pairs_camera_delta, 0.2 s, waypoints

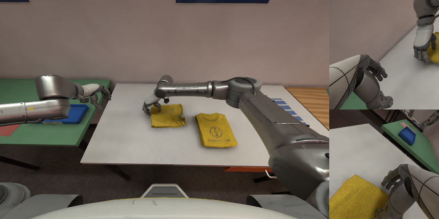R -73 18 753, 14 63 77, -99 13 7, 59, tips 13 14 134, 25 88 135, 7 88 135, -12 89 131. L -320 -37 598, 2 57 82, -26 80 -55, 49, tips 13 -18 134, 25 -83 135, 7 -84 135, -11 -84 132. Base. Head 0 50. Camera 1461, 0 -64 -77

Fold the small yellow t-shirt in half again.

R: position x=+2 y=+0 z=+0 grip=+1 thumb thumb_x=+0 thumb_y=+1 thumb_z=+0 index index_x=+0 index_y=+0 index_z=+0 middle middle_x=+0 middle_y=+0 middle_z=+0 ring ring_x=+0 ring_y=+0 ring_z=+0 | L: position x=+0 y=+0 z=+0 grip=-1 thumb thumb_x=+0 thumb_y=+0 thumb_z=+0 index index_x=+0 index_y=+1 index_z=+0 middle middle_x=+0 middle_y=+0 middle_z=+0 ring ring_x=+0 ring_y=+0 ring_z=+0 | base forward=+0 left=+0 turn_left=+0.0
